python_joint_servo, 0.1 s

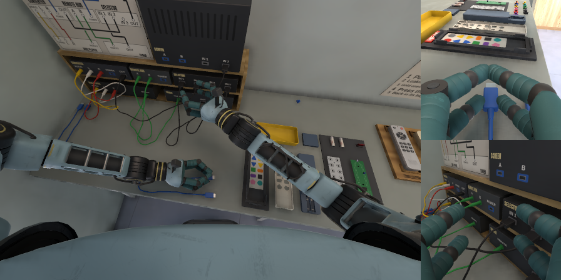R joints 19 24 -50 108 -9 -17 130, 527 58 1004, 73 68 -4, 68 -73 0, 49, tips 19 -33 131, 19 33 131, -19 33 131, -19 -33 131. L joints 74 47 -134 110 -140 -28 -83, 301 13 851, 1 -96 -29, -100 -1 0, 0, tips 19 2 130, 19 -7 130, -19 -13 131, -19 13 131. Torso joints 731. Base. Head 0 60. Camera 119 1 1414, 49 0 -87, 0 -100 0
right.servo_j([0.340, 0.425, -0.877, 1.885, -0.166, -0.289, 2.261])
right.gripper.move(0.049)
right.move_thumb(0.019, -0.033, 0.131)
right.move_index(0.019, 0.033, 0.131)
right.move_middle(-0.019, 0.033, 0.131)
right.move_ring(-0.019, -0.033, 0.131)
left.servo_j([1.285, 0.824, -2.343, 1.920, -2.445, -0.486, -1.444])
left.gripper.move(0.000)
left.move_thumb(0.019, 0.002, 0.130)
left.move_index(0.019, -0.007, 0.130)
left.move_middle(-0.019, -0.013, 0.131)
left.move_ring(-0.019, 0.013, 0.131)
torso.move(0.731)
base.move(0.000, 0.000, 0.000)
head.move(0.001, 1.052)

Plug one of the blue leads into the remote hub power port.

right.move_index(0.019, 0.032, 0.131)
right.move_middle(-0.019, 0.032, 0.131)
right.move_ring(-0.019, -0.032, 0.131)
left.servo_j([1.289, 0.839, -2.338, 1.924, -2.439, -0.496, -1.441])
left.move_thumb(0.019, -0.017, 0.117)
left.move_index(0.019, 0.024, 0.109)
left.move_middle(-0.019, 0.021, 0.110)
left.move_ring(-0.019, -0.020, 0.110)
